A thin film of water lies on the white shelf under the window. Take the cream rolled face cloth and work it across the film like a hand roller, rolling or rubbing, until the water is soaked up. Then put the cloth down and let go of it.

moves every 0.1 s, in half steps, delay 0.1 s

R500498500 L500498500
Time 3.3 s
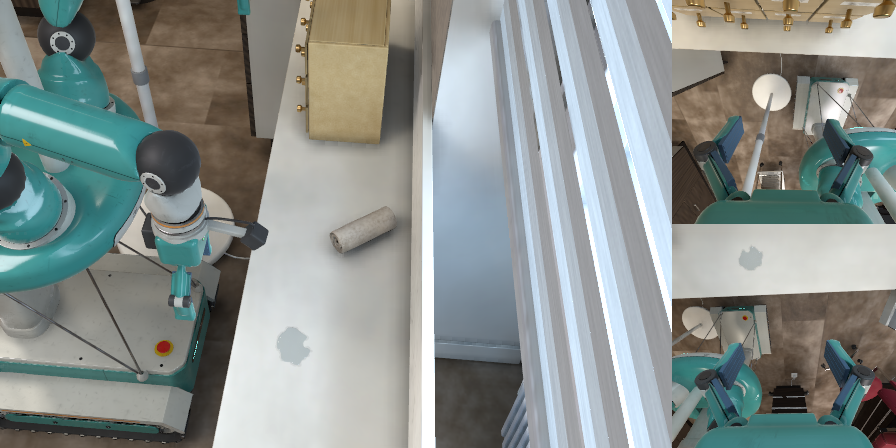C550 R459696388500600500492500400096e392642415 L461712585500600500492500400096e391636580

R504502507500498500500
R512508519500496500500
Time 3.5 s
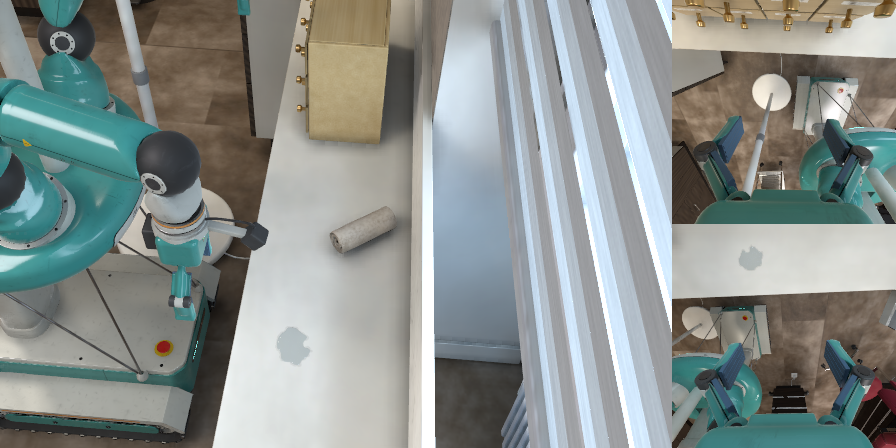C550 R459697389500600500492500400096e392642415 L461712585500600500492500400096e391636580

R522520536501492497500
R533532550501490497500 L498496501
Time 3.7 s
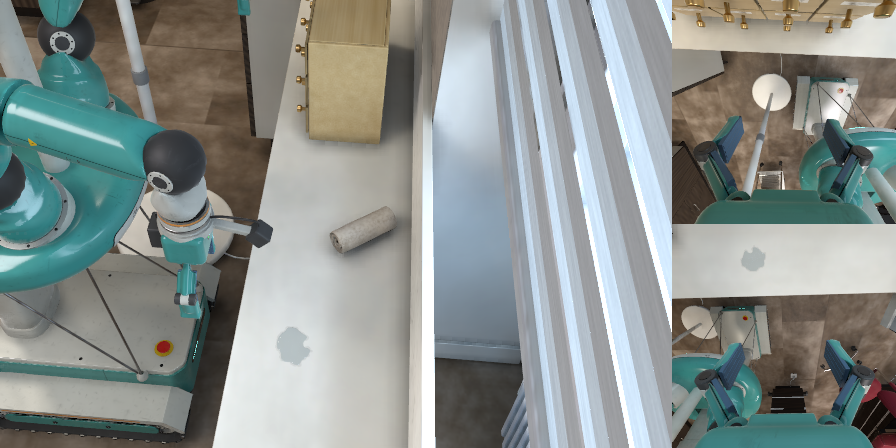C550 R462699392501600500495500400096e393642415 L461712585500600500492500400096e391636580

R542540561502486496500
R550546570501484494500
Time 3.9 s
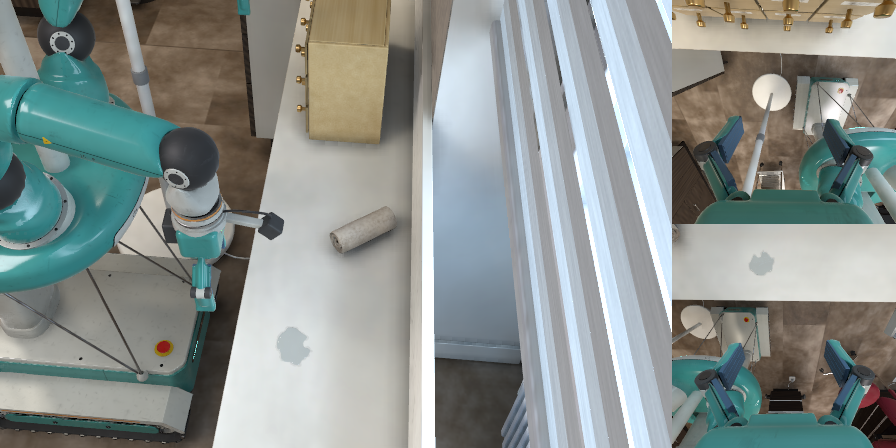C550 R466703398501600501500501400096e396642417 L460712585500600500492500400096e391636580

R553550575501484494500
R553552578501482494500
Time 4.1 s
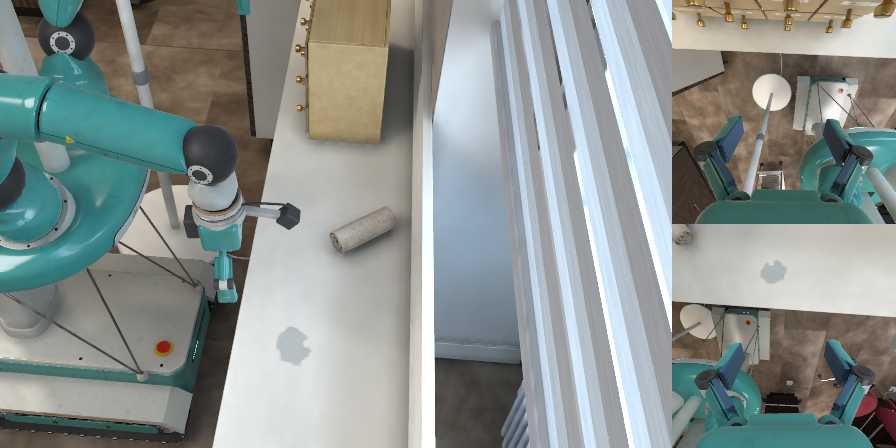C550 R470708404503600501505501400096e397643417 L460712585500600500492500400096e391636580

R552550576501482494500
R553548575501484494500
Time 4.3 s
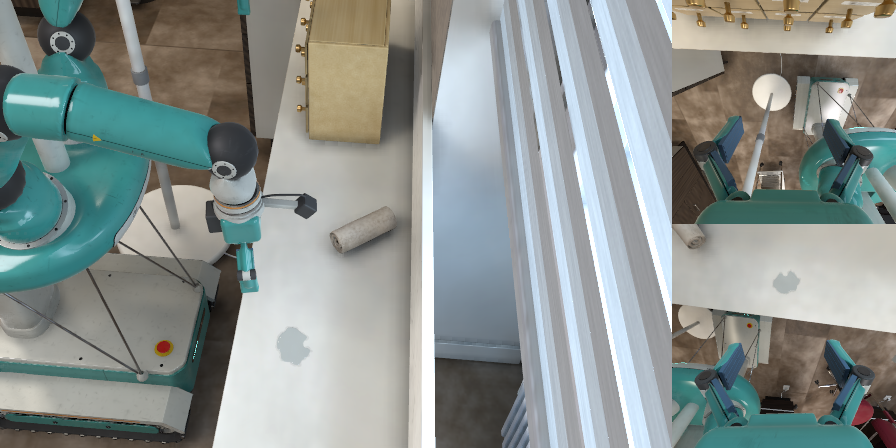C550 R478715414505600501513501401096e404645420 L461712585500600500492500400096e391636580

R553548575503484493500
R554548572503482493500
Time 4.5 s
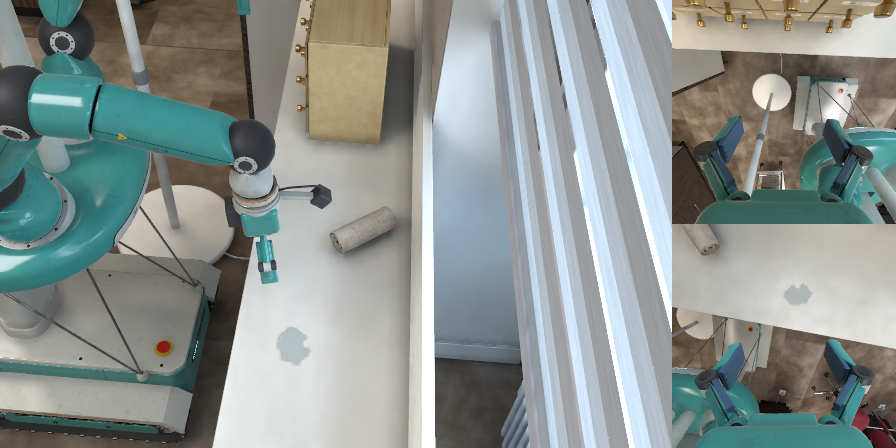C550 R483721423506600502518501402096e409647423 L461712585500600500492500400096e391636580

R552550573501482494500
R553550575501484494500
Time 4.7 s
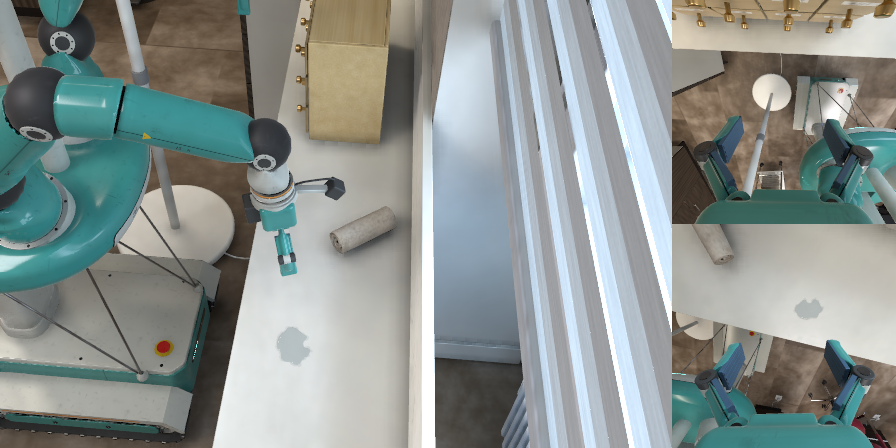C550 R489726430508600503525501403096e415650426 L460712585500600500492500400096e391636580

R553550575501484494500
R555550574503482493500
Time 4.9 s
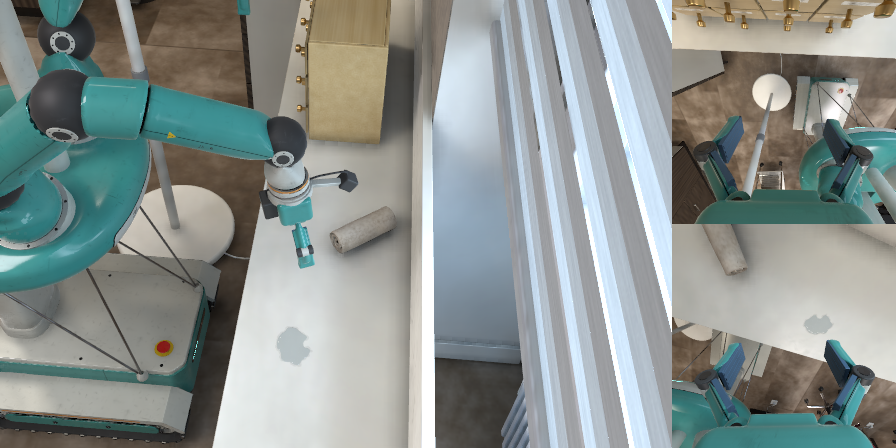C550 R495732438509600504531501405096e421654429 L461712585500600500492500400096e391636580

R555550574503482493500
R553550575501484494500
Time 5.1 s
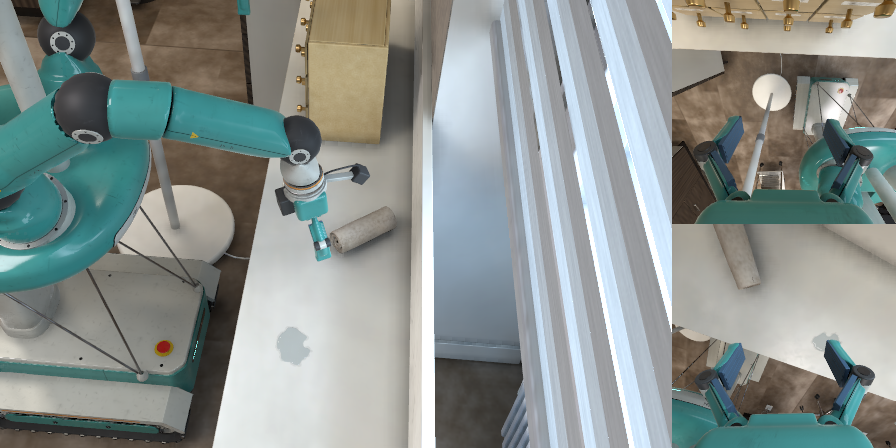C550 R501738446510599506537502407096e427658433 L461712585500600500492500400096e391636580

R553550578501484494500
R553550578501482494500
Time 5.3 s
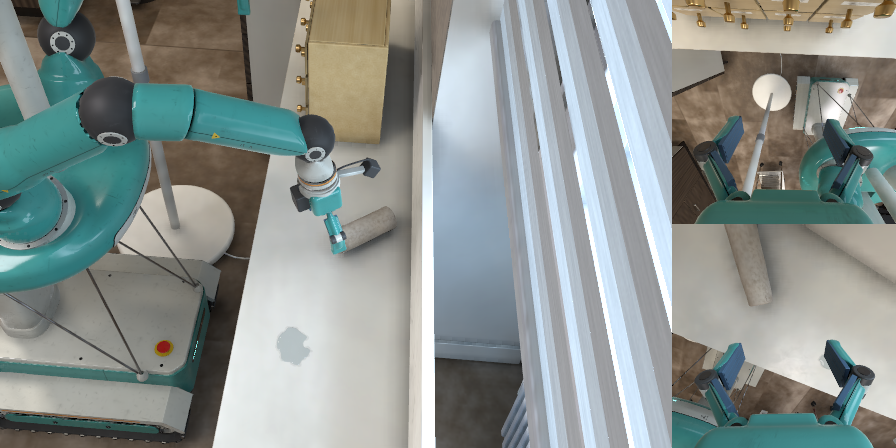C550 R505742452511599506541501409096e430661436 L461712585500600500492500400096e391636580

R550546570501484494500
R545540562501486494500
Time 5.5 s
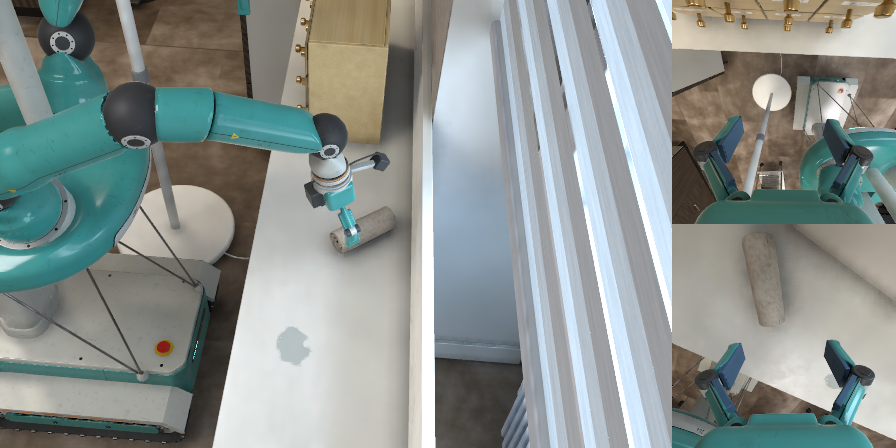C550 R511748461512599508547501412096e435667441 L461712585500600500492500400096e391636580

R534530547501490494500
R523518533502492496500
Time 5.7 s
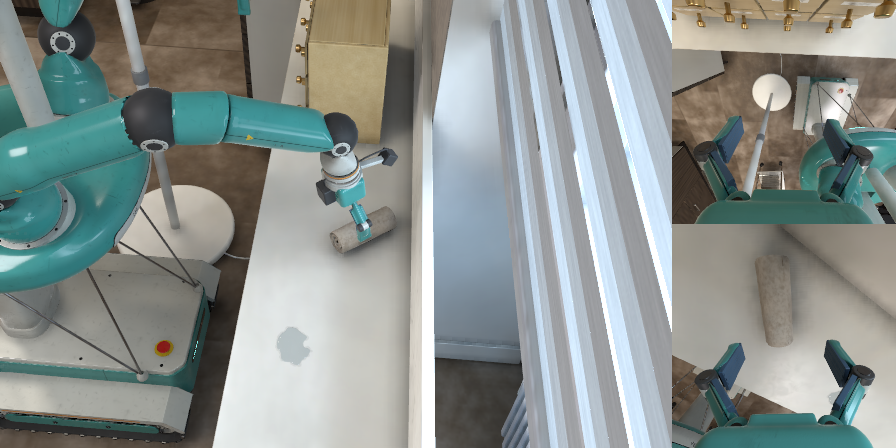C550 R515752467513599508551500414096e439674446 L461712585500600500492500400096e391636580

R513508518
hold
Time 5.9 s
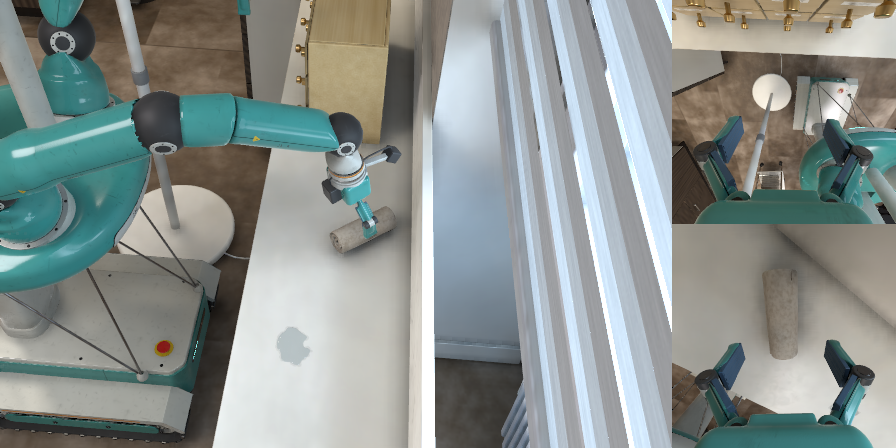C550 R518755470514599510554501416096e442679449 L461712585500600500492500400096e391636580

R500496500499500498500
hold
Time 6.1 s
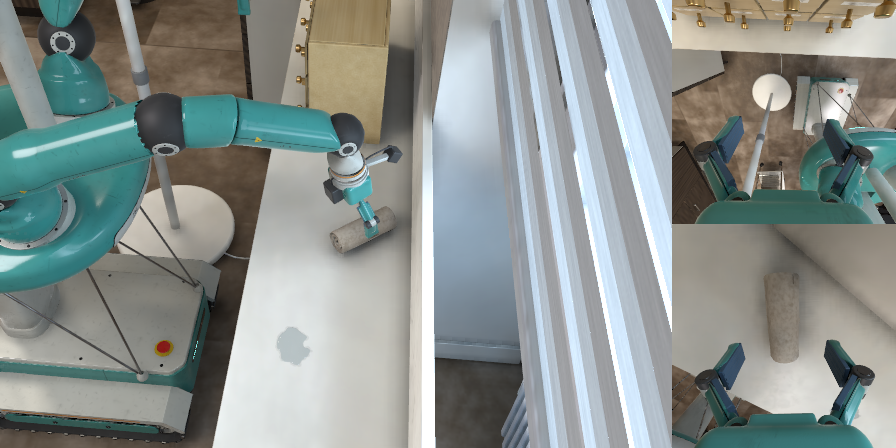C550 R518755470514599509554500416096e442679449 L461712585500600500492500400096e391636580

hold
R504500502
